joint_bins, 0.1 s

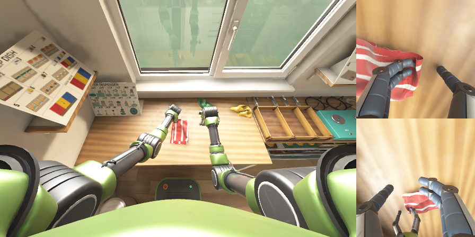R joints -4 7 96 -5 -64 -166, 572 -186 901, -1 7 -100, -99 15 2, 53, tips 0 -55 145, 12 14 147, -12 14 147. L joints -21 31 43 -21 -40 -143, 652 18 800, -4 -4 -100, 100 6 -4, 51, tips 0 53 145, 12 -15 146, -12 -14 147. Torso joints 717. Base. Head 0 58. Camera 103 -1 1708, 53 0 -85, 0 -100 0

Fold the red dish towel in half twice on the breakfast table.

128 128 128 128 128 128 107 128 128 128 128 128 128 128 128 128 128 126 135 130 124 126 102 128 127 128 128 128 128 128 128 128 128 128 128 128 128 128
